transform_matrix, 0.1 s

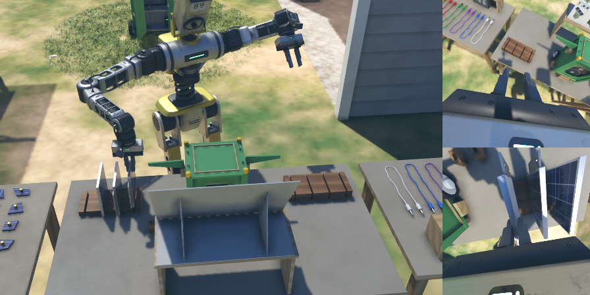R 439 -466 174, 0 0 -100, -42 -91 0, 10. L 433 297 413, 70 -12 -71, -17 -99 0, 30. Base. Camera 1822 -864 1334, -69 40 -61, 50 87 0
right matrix: 0.907 -0.422 0.002 0.439 -0.422 -0.907 -0.005 -0.466 0.003 0.003 -1.000 0.174; gripper: 0.010
left matrix: 0.697 -0.172 0.696 0.433 -0.122 -0.985 -0.121 0.297 0.706 0.000 -0.708 0.413; gripper: 0.030
base: 0.000 0.000 0.000

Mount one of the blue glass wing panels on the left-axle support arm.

right matrix: 0.887 -0.461 0.040 0.439 -0.460 -0.887 -0.026 -0.457 0.047 0.005 -0.999 0.227; gripper: 0.000
left matrix: 0.697 -0.172 0.696 0.432 -0.122 -0.985 -0.121 0.297 0.706 0.000 -0.708 0.413
